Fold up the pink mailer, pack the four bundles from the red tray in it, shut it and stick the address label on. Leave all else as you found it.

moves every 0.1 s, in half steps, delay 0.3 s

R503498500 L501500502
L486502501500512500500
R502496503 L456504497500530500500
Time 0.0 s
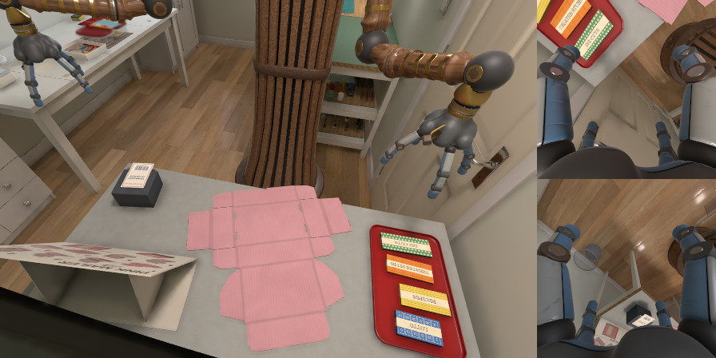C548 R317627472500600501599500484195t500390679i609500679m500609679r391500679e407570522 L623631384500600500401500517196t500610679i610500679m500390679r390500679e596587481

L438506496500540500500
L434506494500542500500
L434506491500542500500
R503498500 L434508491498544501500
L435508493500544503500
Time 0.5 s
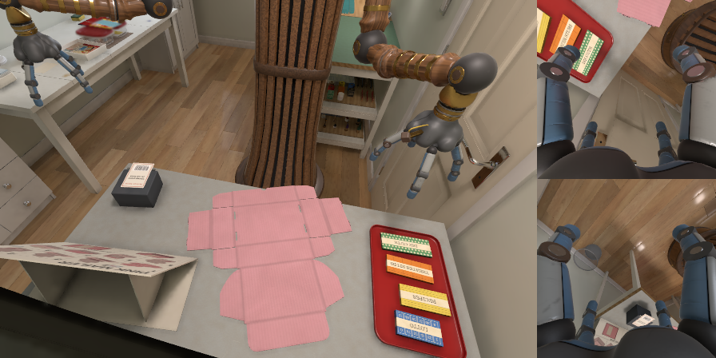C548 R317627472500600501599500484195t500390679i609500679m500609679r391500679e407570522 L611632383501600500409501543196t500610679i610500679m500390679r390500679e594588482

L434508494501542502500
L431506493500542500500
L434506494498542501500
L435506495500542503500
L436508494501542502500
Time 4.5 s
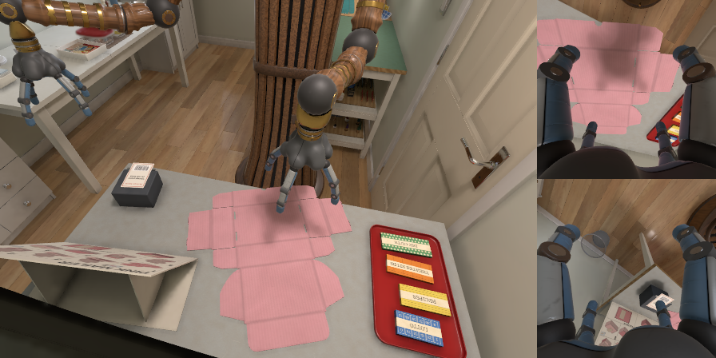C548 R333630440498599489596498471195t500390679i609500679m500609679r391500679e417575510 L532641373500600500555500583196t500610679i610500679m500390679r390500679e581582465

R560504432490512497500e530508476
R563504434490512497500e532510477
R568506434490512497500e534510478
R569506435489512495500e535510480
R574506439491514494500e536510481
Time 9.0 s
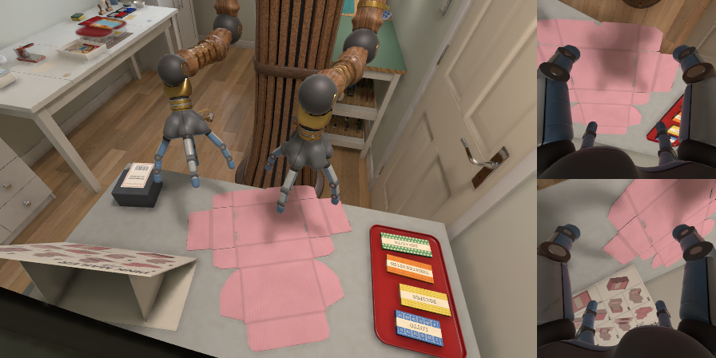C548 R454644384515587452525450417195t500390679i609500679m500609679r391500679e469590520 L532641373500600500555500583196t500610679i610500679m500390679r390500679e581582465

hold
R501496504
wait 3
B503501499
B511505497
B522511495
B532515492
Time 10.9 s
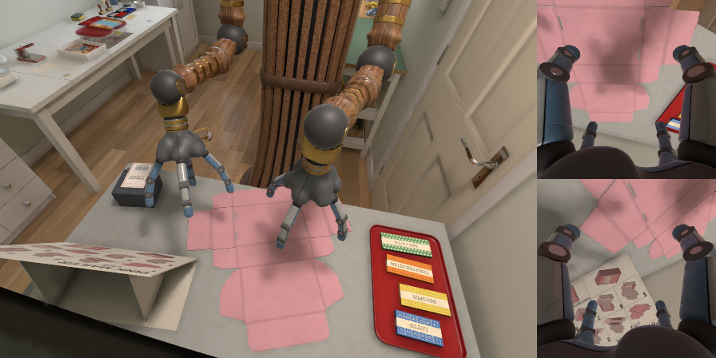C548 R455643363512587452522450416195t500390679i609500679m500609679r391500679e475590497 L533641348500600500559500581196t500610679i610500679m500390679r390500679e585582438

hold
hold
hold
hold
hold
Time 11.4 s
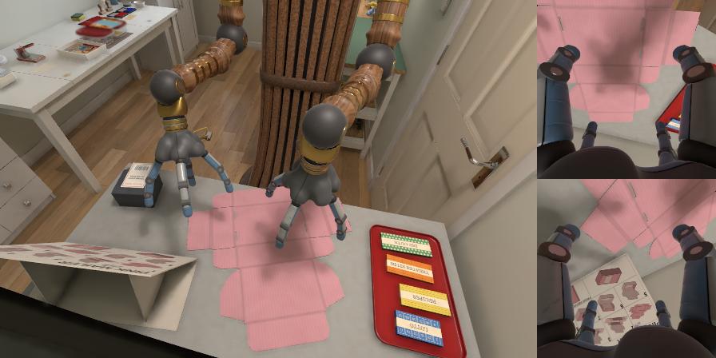C548 R455644362513587452522450416195t500390679i609500679m500609679r391500679e475590496 L532641347500600500559500581196t500610679i610500679m500390679r390500679e584582437

R501502502 L501502502
R500516500e499516493 L500516500e498514494
R500532500e499534493 L500532500e498532494
R501540502e499544496 L501542502e499542496
R503538500e499542496 L501538502e499540496
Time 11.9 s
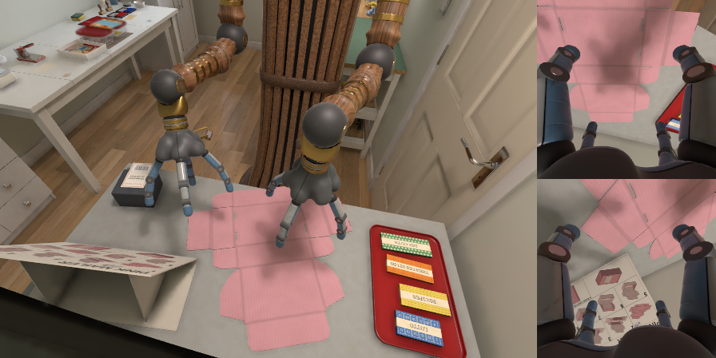C548 R455645362513587452522450416195t500390679i609500679m500609679r391500679e475591497 L532642347500600500559500581196t500610679i610500679m500390679r390500679e584583437

R502530503e499536496 L502530503e499534496
R500514503e499520496 L502514503e499518496
hold
hold
hold
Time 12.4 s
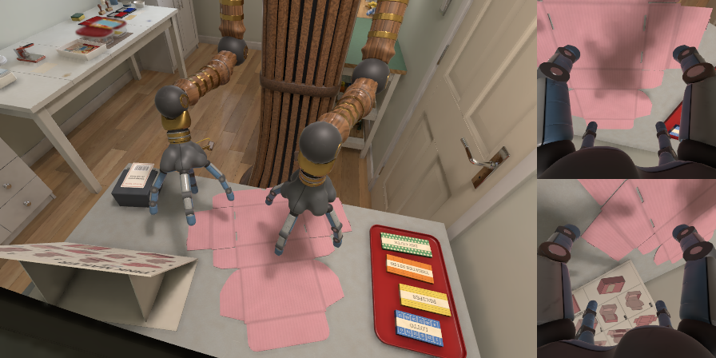C548 R455654362513587452522450416195t500390679i609500679m500609679r391500679e475601497 L532652347500600500559500581196t500610679i610500679m500390679r390500679e584593437

R501500502
E501500
E515498
E542494
E571490
E589487
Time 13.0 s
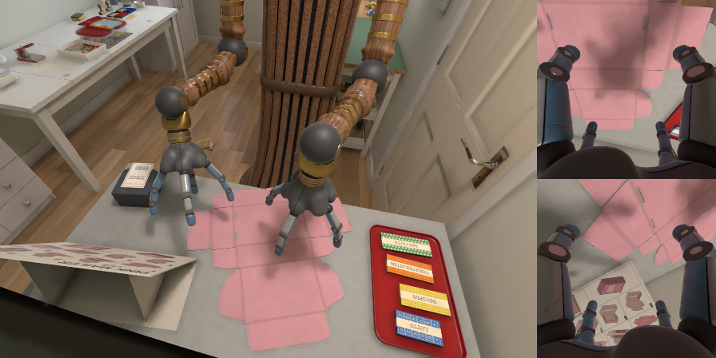C548 R455654362513587452522450416195t500390679i609500679m500609679r391500679e475601496 L532651347500600500559500581196t500610679i610500679m500390679r390500679e584593437

E585488
E560492
hold
hold
hold
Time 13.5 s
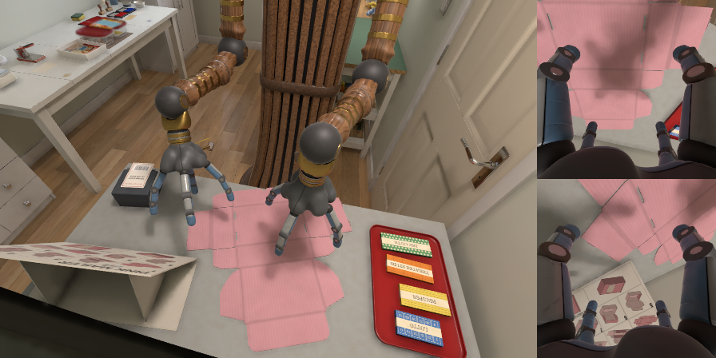C548 R455654362513587452522450416195t500390679i609500679m500609679r391500679e475601496 L532651347500600500559500581196t500610679i610500679m500390679r390500679e584593437

hold
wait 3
Rt500514506i493501503m500493503r507500503
Rt500552513i478502508m500478508r522501508
Rt500589505i440504511m499440511r560503511
Rt500610481i433504508m499433508r567503508
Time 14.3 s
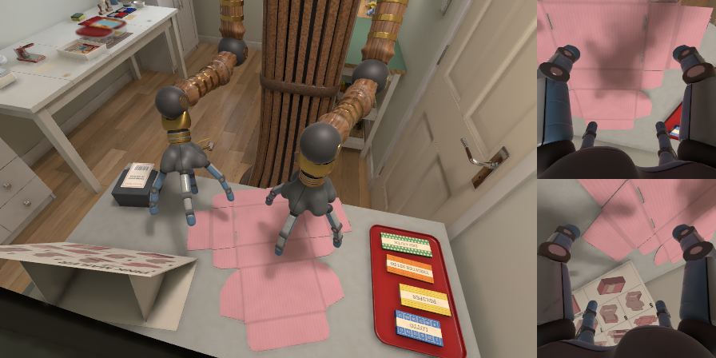C548 R455654362513587452522450416195t500391679i609500679m500609679r391500679e475601496 L532651347500600500559500581196t500610679i610500679m500390679r390500679e584593437

Rt500583471i446503502m499446502r554502502
Rt500543477i473502499m500473499r527501499
Ri494501499m500495500r505501500
Rt500503498i499500498m500500498r501500498
Rt500493505i493498487m500493487r507499487
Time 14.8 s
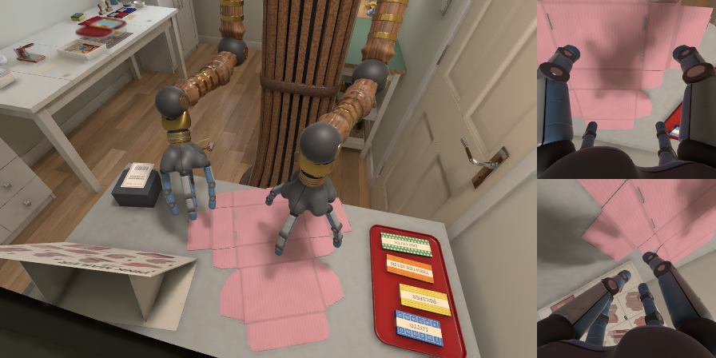C548 R455654362513587452522450416001t500518668i539505691m499539691r461503691e475601496 L532651347500600500559500581196t500610679i610500679m500390679r390500679e584593437

Rt500490507i494496464m501493463r507497463
Rt500485510i501495451m501502448r498497450
Rt500480512i509497459m501504456r491498459
Rm501498470
Rt500491505m500503493
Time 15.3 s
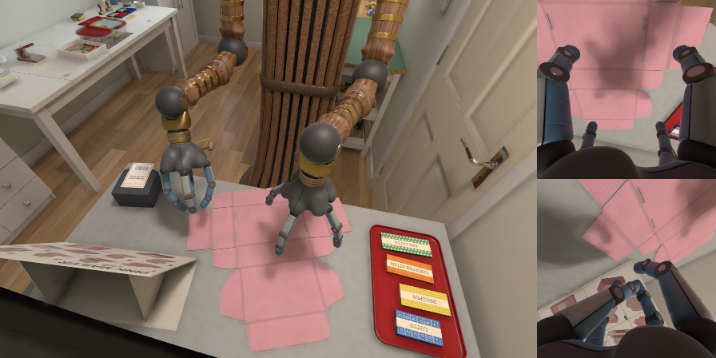C548 R455654362513587452522450416000t500523664i524502665m499534672r476501665e475601496 L532651347500600500559500581196t500610679i610500679m500390679r390500679e584593437

Ri502500497m500502498r498500497
R500502502i501500498 L500502500
R500530498 L499528494
R496568493m500500499 L497560488
R494590489500502500500 L494578483
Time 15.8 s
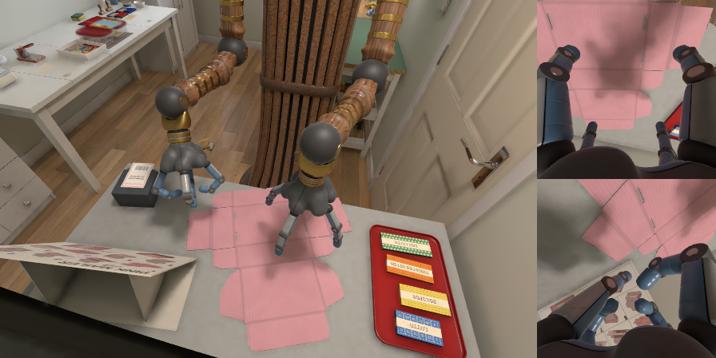C548 R455654362513587452522450416015t500500679i534500633m500534633r466500633e475601496 L532652347500600500559500581196t500610679i610500679m500390679r390500679e584593437

R495592487 L493582479498502500500
R498574492 L496582480
R500554500 L497578484
R500542502 L496562493
R502534502 L498542498
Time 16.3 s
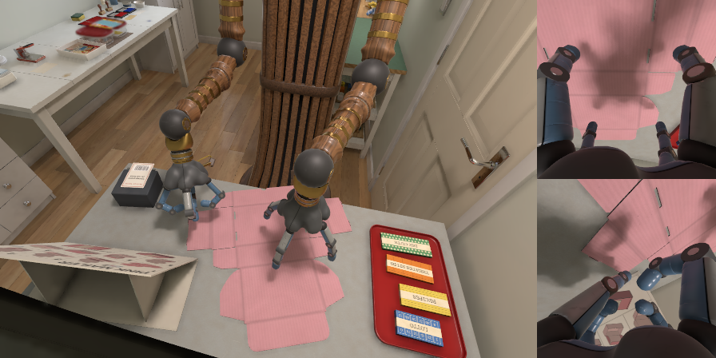C548 R454674359513587452521451416015t500500679i534500632m500534632r466500632e474601492 L531670342501600501559499580196t500610679i610500679m500390679r390500679e582590432

R502520502 L500524502
hold
hold
R502504500t500494503
L500504502500502500500
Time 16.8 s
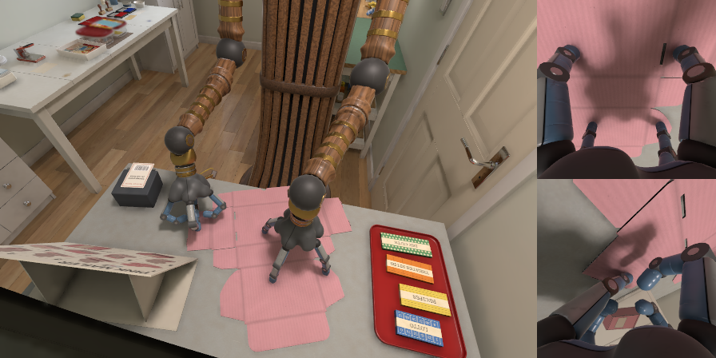C548 R454683359512587452521450416010t500505676i534500632m500534632r466500632e474600491 L530682341500600500560500580196t500610679i610500679m500390679r390500679e581588429

R503502512500506500500t500492504 L498504498500506500500
R504502526500514500500t500491505 L494502493500514500500
R504504538502518500500t500490505 L492502492500518500500
R507504541502518500500t500490505 L490502492500518500500m501500500r501498500
R507504541500518500500t500489506 L488502492500520500500t500498501i498500501
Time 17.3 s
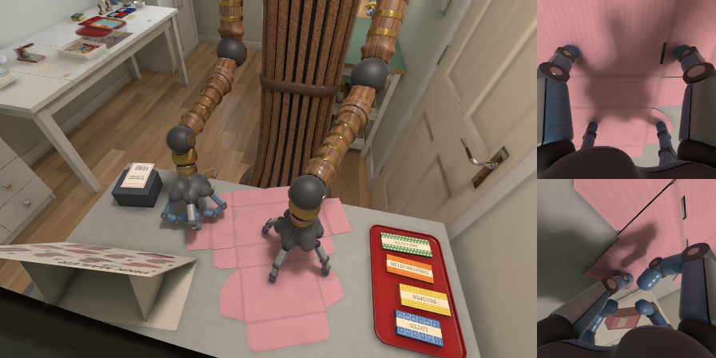C548 R454683361510586451517450415010t500504676i534500632m500534632r466500632e475601494 L530682340500600500563500578196t500611678i610500679m499390679r390501679e580588428

R509504541500518500500 L488502492500520500500
R511504543502518500500t500489506 L488502492500520500500i498501501m502500500r501498501
R513504540502516500500 L489504494500520500500
R514504538502516500500t500488506 L487502495500520500500t500498501
R515506540502518500500t500489506 L487502495500520500500i499502500
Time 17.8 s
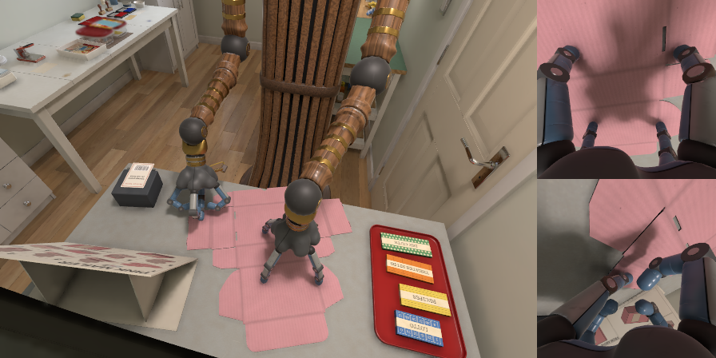C548 R455683371501586450502450414011t500503676i534500632m500534632r466500632e477601506 L527682337500600500575500566196t500611679i610499679m499391679r390500678e578585423

R515506540502518500500 L487504495500520500500
R515506540502516500500 L487504497500518500500t500498500r502499501
R510506528502512500500t500487507 L490504500500514500500
Rt500488506 L497504503m501499500
R503504505t500491505
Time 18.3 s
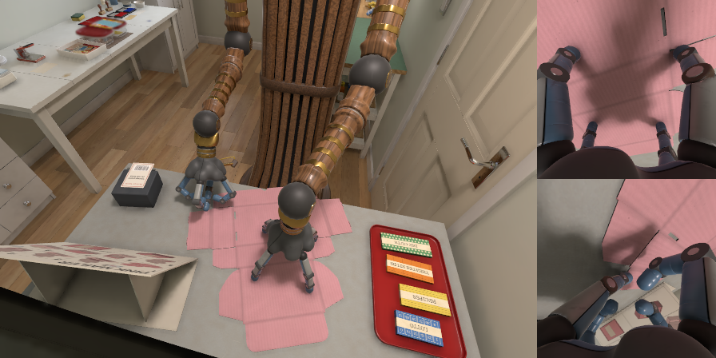C548 R458683380494586450488450414012t500502677i534500632m500534632r466500632e479600516 L523682334500600500585500553196t500610679i609500679m500391679r389500679e576582419

Li501502500
Rt500490505 L501502504r502499500
R503502505t500489505 L503486503
R503496505 L509466504m501499500r502499500
R502492508500500500500t500489505 L536464504505500503500t500501500i500499500r500501500
R502492510 L568476504510498506500m499501500r499501500
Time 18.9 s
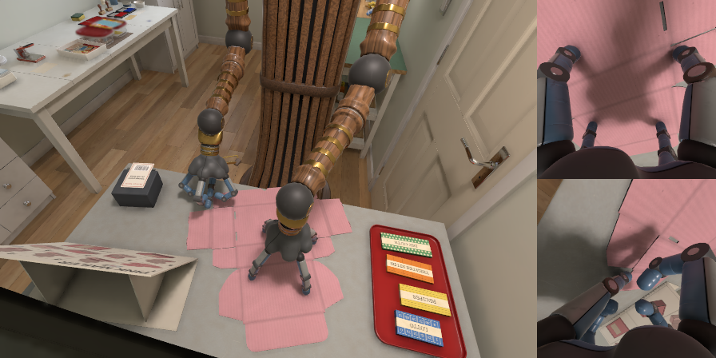C548 R458683381492586450486450415014t500501679i534500632m500534632r466500632e479600517 L523682334500600500586500551196t500609679i610501679m500390679r391500679e576582419

R503496514498504500500t500494503 L585484506512498508500m499501500r498501500
R502500518496506501500t500497502 L589486505512496508500
R501502522494506501500 L587490504514496507500
R501504522494506501500t500499500 L582492503513496505500
R501508516t500500499 L556506502509498504500
